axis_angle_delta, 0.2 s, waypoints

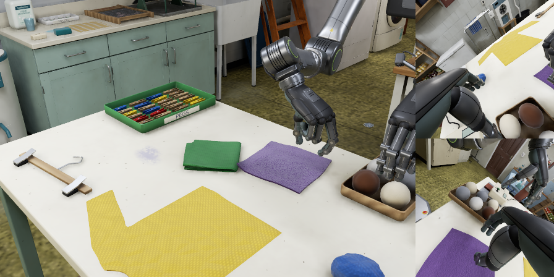R 682 -71 89, 0 -5 -100, -7 100 -5, 52, tips 18 21 148, 28 91 149, 7 90 150, -12 48 79, -25 47 71. L 713 160 158, 0 0 -100, -100 0 0, 114, tips 18 13 147, 25 -124 148, 5 -125 149, -15 -125 145, -33 -123 122. Camera 1521 433 614, -60 -65 -47, -73 69 -2

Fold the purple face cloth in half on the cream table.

right position: 0.7 1.7 -3.2; rotation: 0.00 -0.02 1.00 4.1; gripper: 5.2; thumb: 0.0 0.1 0.0; index: 0.0 -0.1 0.1; middle: 0.0 -0.1 -0.1; ring: 0.0 0.0 -0.1; little: 0.0 0.1 0.0
left position: 0.0 0.0 0.0; rotation: -0.69 -0.25 -0.68 0.1
